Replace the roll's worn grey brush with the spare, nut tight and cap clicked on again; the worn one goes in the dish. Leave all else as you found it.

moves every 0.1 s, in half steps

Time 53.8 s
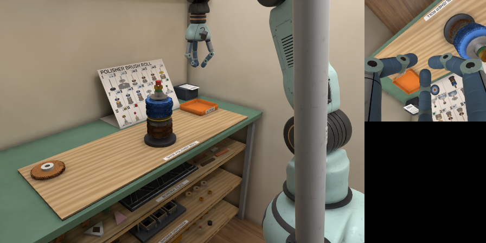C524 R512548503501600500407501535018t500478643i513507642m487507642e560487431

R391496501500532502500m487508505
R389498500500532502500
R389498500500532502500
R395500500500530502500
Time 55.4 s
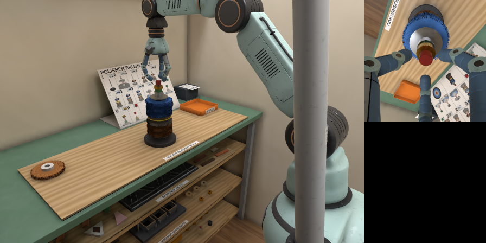C524 R477562504500600500426500568044t500470647i526515647m474515647e539503443

R500518500
hold
R500500500
hold
Rt500506500i495498500m504497500
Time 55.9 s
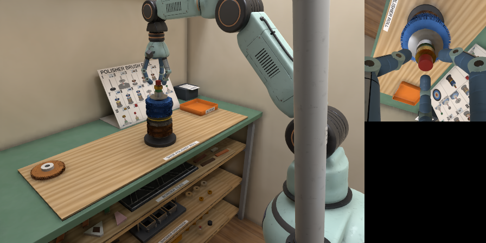C524 R477564504500600500426500567044t500470647i526515647m474515647e539502443

hold
Rt500506500i495498500m504497500
Rt500506500i496497500m504498500
Rt500506500i496497500m504498500
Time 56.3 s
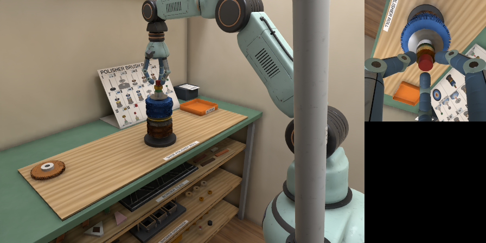C524 R477564504500600500426500567030t500478647i520512647m479512647e539502443

Rt500506500i496497500m505498500
Rt500506500i495497500m504498500
Rt500506500i495498500m504497500
Rt500501499i495497500m504497500
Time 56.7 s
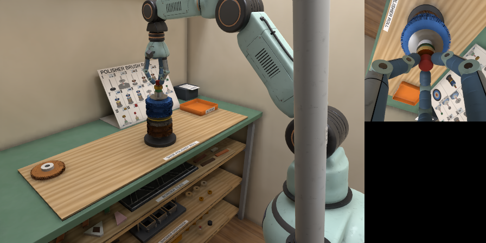C524 R477564503500600500426500567019t500484648i516509647m484509647e539502443

Ri499500500m505497500
Rt500504499i497498499m501500500
Rt500513495i488493493m510495494
Rt500519492i480488488m518490489
Rt500518491i479488487m518489488
hold
Rt500520489i476486484m521488486
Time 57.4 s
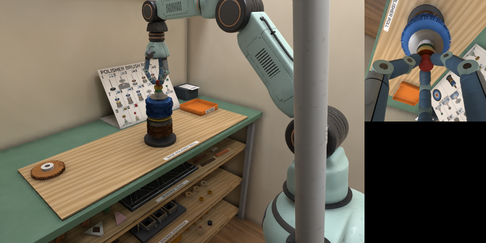C524 R477564504500600500426500567016t500485647i515509647m487508646e539502443

R498492500t500522488i474485482m523487484
R498484500t500523487i473484481m524486483
R498472500
R500466500t500517491i479487487m518490489
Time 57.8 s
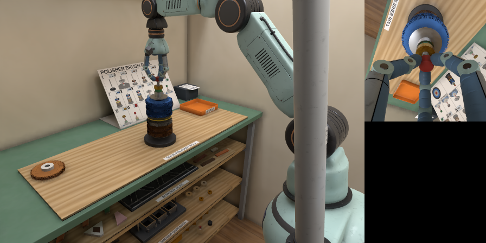C524 R477560504500600501426500567015t500486647i515509647m486508646e539503443

R500464500t500516492i480488488m517490490
R500466500
R500478500
hold
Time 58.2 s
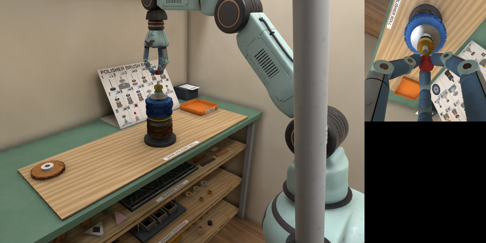C524 R477554504500600500426500567015t500486647i515509647m486508646e539503444

hold
R500500500
R499500496500502500500
R496500476500508500500
R493500452500516500500
